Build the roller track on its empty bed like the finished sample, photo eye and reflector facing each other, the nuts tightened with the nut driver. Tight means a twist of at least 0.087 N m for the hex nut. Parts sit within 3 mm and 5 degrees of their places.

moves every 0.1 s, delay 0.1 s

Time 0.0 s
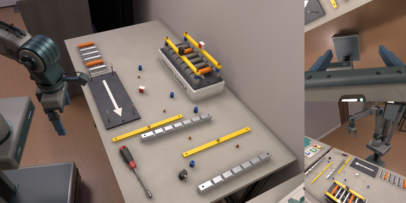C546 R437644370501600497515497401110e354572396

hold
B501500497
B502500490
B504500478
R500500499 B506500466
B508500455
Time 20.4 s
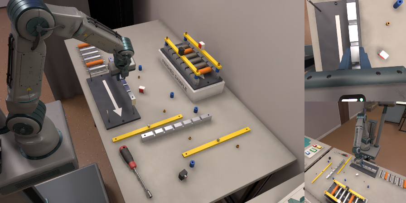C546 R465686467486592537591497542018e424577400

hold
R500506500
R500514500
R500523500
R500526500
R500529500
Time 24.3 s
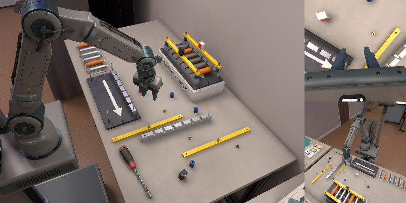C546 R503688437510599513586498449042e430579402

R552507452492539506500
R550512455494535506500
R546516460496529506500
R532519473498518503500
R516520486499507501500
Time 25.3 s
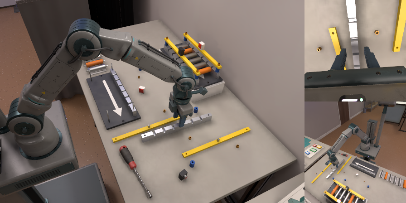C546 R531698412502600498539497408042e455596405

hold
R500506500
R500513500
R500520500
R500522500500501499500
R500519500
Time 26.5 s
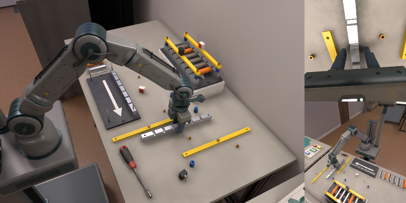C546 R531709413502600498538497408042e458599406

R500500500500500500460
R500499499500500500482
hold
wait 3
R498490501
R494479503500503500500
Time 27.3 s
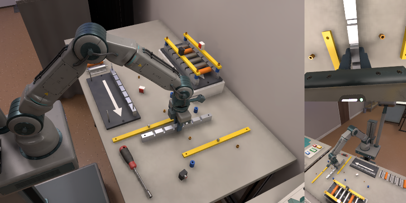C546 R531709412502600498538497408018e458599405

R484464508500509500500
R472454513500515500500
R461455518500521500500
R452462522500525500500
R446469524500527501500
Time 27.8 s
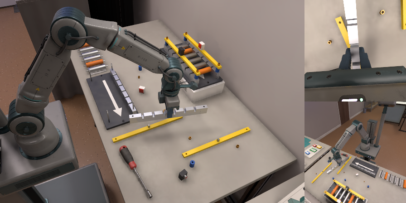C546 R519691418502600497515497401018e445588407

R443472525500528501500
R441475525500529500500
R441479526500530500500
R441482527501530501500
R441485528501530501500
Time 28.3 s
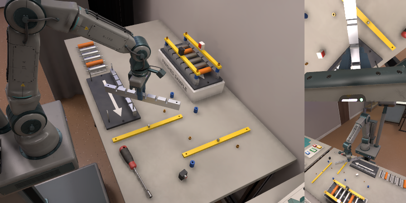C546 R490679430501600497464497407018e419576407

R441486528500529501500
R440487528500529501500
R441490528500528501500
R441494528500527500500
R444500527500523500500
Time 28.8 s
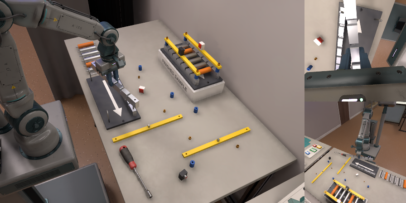C546 R460673443498600497422497438018e400571397

R449505524501519500500
R466512516501511501500
R483516509
R495512504
R499504501500500500500
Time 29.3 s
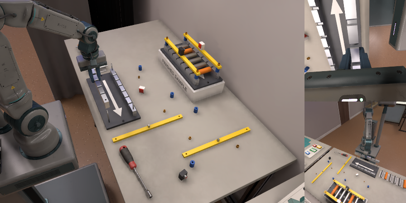C546 R442679452497600498410497457018e395571394

hold
hold
R500504501
R499511502
R499516502
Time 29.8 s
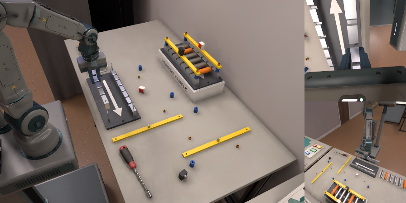C546 R442680452498600498410497457018e395571395

R499517502
R498514501
R498509500
hold
R500500500
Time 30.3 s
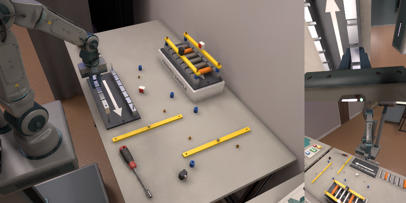C546 R441688453498600498410497457018e399571400

hold
hold
R500506501
R500514501
R499523501
R499527500
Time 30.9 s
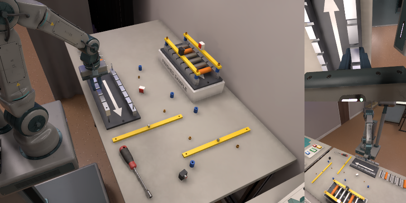C546 R441692453498600498410497457018e400572402

R499528500
R499526500
R500520500
R499514501
R499507501
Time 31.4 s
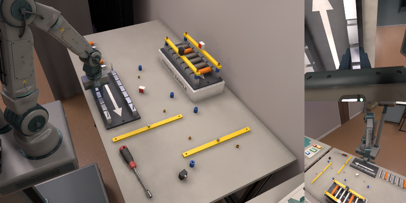C546 R441706453498600498410497457018e407574412

hold
hold
R500499501
hold
hold
hold
R500499500
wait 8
R500500500500500500514
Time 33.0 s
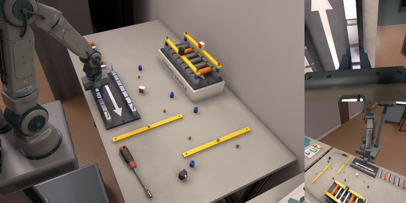C546 R441706453498600498410497457018e408575413

R500500500500500500512
hold
hold
hold
hold
R499490500
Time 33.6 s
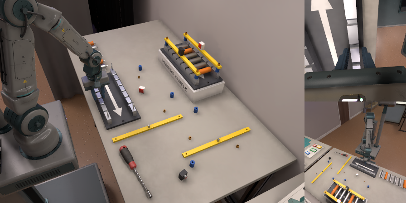C546 R441706453498600498410497457030e408575413

R498479503500497500500
R496469518500485500500
R493466535500471500512
R491472549499460500500
R489481554499454500500
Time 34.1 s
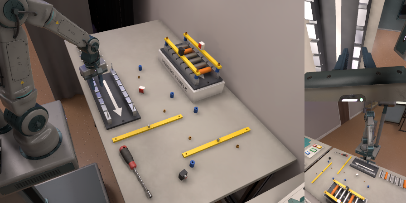C546 R439693462498600498425497434042e403573409

R489490557500452500500
R489495560500452500500
R489500561500453500500
R489504561500453501500
R489509558501456501500
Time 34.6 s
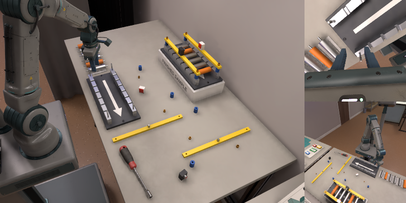C546 R433690493501600496499496400042e409578423

R489512553501462500500
R492517536501476500500
R496519518501490500500
R499513505
hold
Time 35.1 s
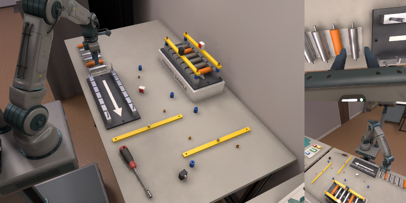C546 R429697512502600497543497410042e415587439

hold
hold
R500507500
R500515500
R500523500499500500500
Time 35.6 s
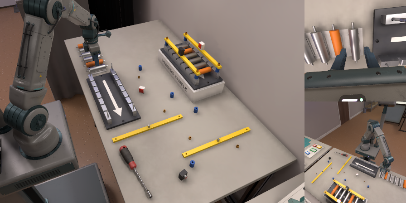C546 R428699512502600498543497410042e416588440

R500525500
R499521500
R499514500
R500507500
hold
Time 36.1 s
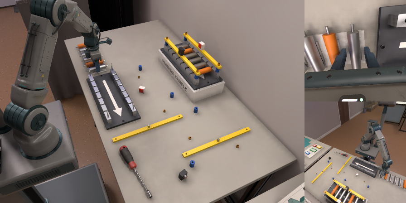C546 R428709512502600497543496410042e417592445

hold
R500499500500500500460
R500499500500500500460
R500499500500500500466
hold
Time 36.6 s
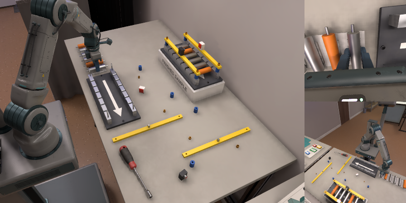C546 R428709512502600497543496410025e417592446

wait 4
R501489498
R502476495
R508461485
R514453473
R521454459
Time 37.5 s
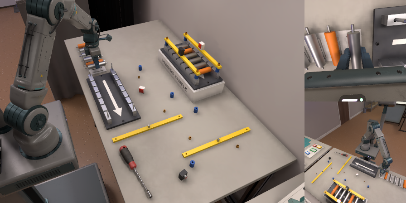C546 R430701510502600497543497410025e416588440

R523463451
R524483451
R522502457
R515519472
R506525487
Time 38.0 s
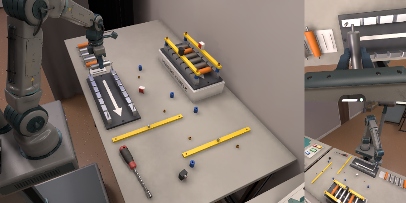C546 R441687488502600498543497410025e413578420

R501519496
hold
R500500499
hold
R500501501
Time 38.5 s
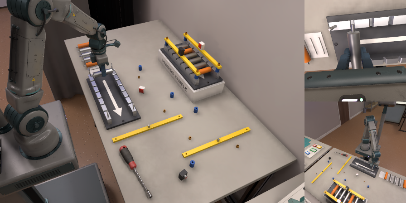C546 R443694484502600497543496410025e415579422

R500507501
R500514501
R500521501
R500522501
R499518500
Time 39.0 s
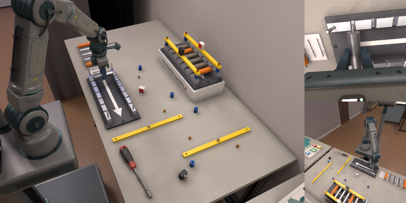C546 R443700485502600497543496410025e417580425

R499511500
R499505500
hold
hold
R500500500
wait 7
R500500500500500500515
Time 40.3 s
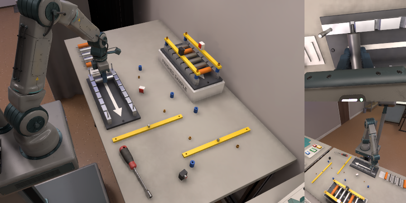C546 R442705485502600497543496410025e419582428

R500500500500500500508
hold
hold
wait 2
R500491500
R499482502
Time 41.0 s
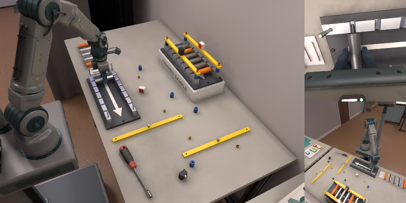C546 R442705485502600497543496410033e419582428

R493475513
R486475526501500500509
R480479541
R476485549
R473492554
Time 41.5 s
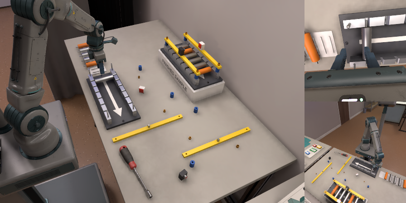C546 R438694494502600498543497410042e415581427

R471496555
R473502551
R478508544
R487514528
R494515512
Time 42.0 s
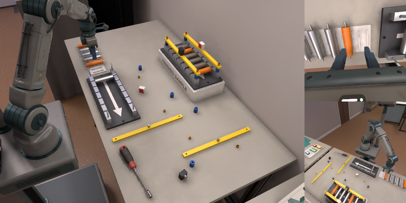C546 R424693520502600497543497410042e413590444

R499510502
hold
R501500500
hold
hold
hold
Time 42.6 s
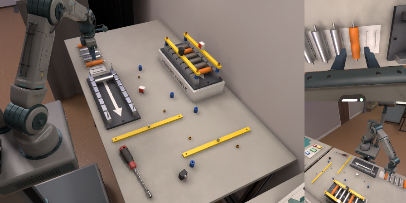C546 R423697524502600498543497410042e413592448

R501507500
R501515501
R501523501
R501525500
R501521500
R500515500
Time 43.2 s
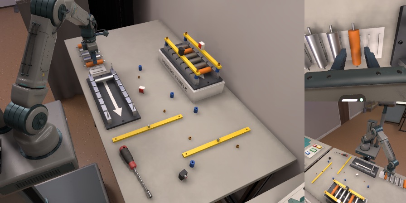C546 R423705524502600498543497410042e415595451

R500507500
R500502500
hold
R500500500500500500460
R500500500500500500460
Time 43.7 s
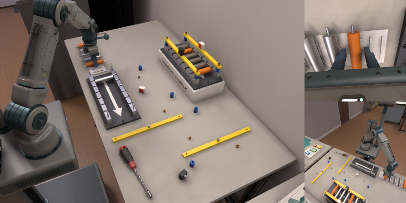C546 R423709524502600498543497410042e415597453

R500500500500500500475
hold
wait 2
R500491499
R502481497
R506467488
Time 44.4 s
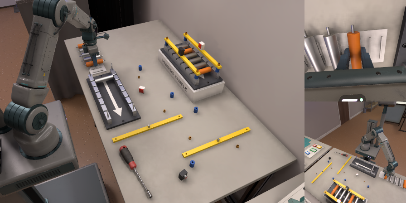C546 R423707524502600498543497410025e415597452

R511459478
R517459464
R522466453
R525477446
R527486444
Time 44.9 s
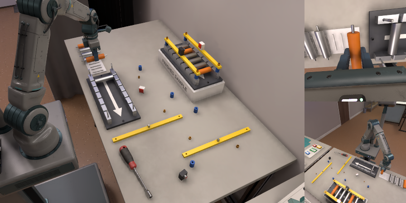C546 R431690508502600498543498410025e414585436

R527495443
R527501443
R525507448
R521512457
R514517473
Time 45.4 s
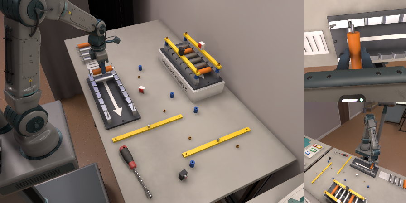C546 R445689480502600498543498410025e412577418

R507517487
R502511496
hold
R500500500
hold
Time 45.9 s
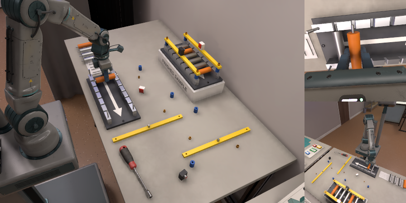C546 R447695475502600498543497410025e414577417

hold
hold
R501506499500499500500
R501514499
R501521499
R500522499
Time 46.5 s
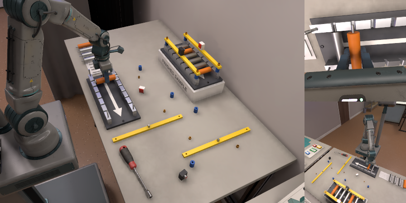C546 R448697475502600498544497410025e415578418

R499518499
R500511499
R500505499
hold
hold
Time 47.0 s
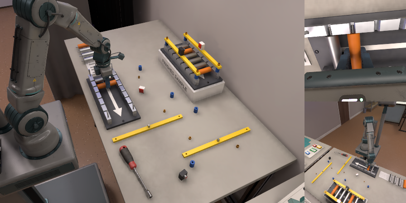C546 R448705475503600498544497410025e418580422

R500500500500500500500
hold
hold
hold
R500500500500500500515
R500500500500500500508
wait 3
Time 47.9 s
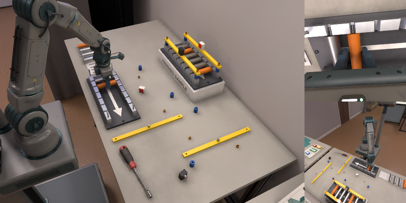C546 R448705475503600498544497410033e418580422

hold
R501489498
R500478500
R492473516500500500500
R482476536499500501509
R475482553
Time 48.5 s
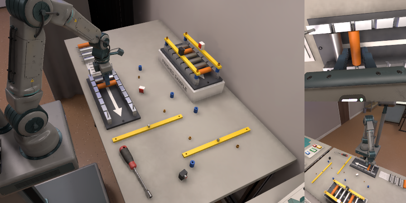C546 R447698476503600498543497410033e415578419

R472486561500500500500
R469491563
R468495564
R468498562
R470500559
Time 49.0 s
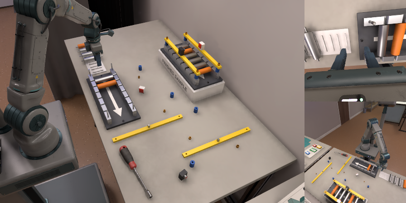C546 R432691506502600497544496410042e414584434

R472504556
R475510552
R483516537
R492518519
R499512505
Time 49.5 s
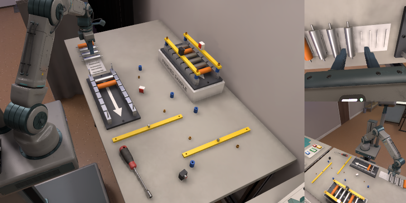C546 R418695533502600497544496410042e411596453

hold
R500500500
hold
R500501500
R499506500
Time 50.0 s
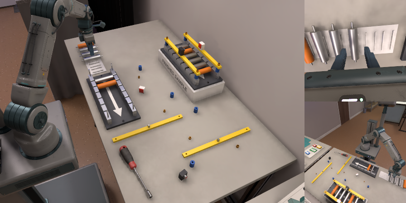C546 R418698534502600498544497410042e411598455

R499513501
R499520502
R499523502500501500500
R499520500
R500513500
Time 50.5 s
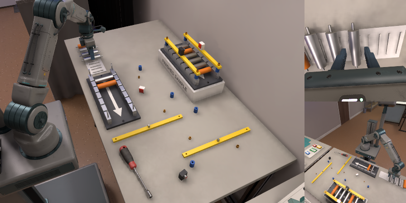C546 R417706535502600498543497410042e412601458

R500507500
R500502500
hold
R501499500500500500460
R501500500500500500460
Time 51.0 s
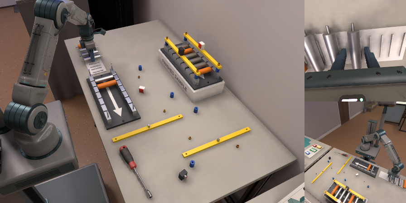C546 R417709535502600498543497410042e412603459

R500500500500500500463
hold
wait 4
R502490496
R504479490
R511469477
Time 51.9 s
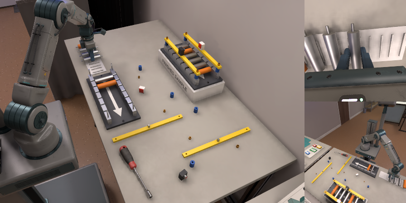C546 R418708535502600497543497410025e412602459

R517466463
R523468451
R525471445
R527476442
R528479442
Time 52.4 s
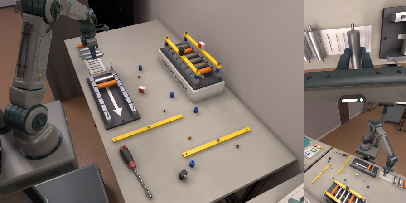C546 R427693516502600498543497410025e413587440

R528483441
R528486440
R528491439
R529496440
R528506443
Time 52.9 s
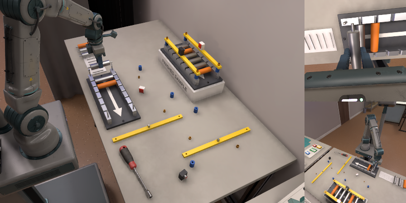C546 R441684486502600498543497410025e410576418

R524515449499499500500
R516522465
R507523483
R502516496
R500506500
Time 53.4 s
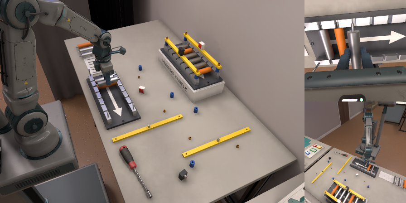C546 R451692465502600498544497410025e411575411

hold
hold
R501508500
R502516499500501500500
R503522499
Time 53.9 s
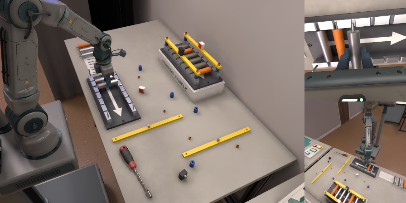C546 R451695465502600497544497410025e412575412

R502523499
R501519500
R500513499
hold
hold
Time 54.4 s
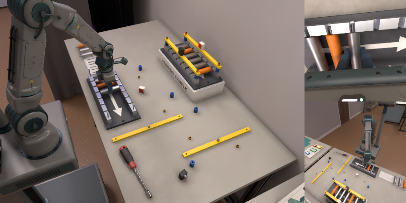C546 R452704465502600497543497410025e417578418

R500500500500500500500
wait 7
R500500500500500500515
R500500500500500500508
hold
hold
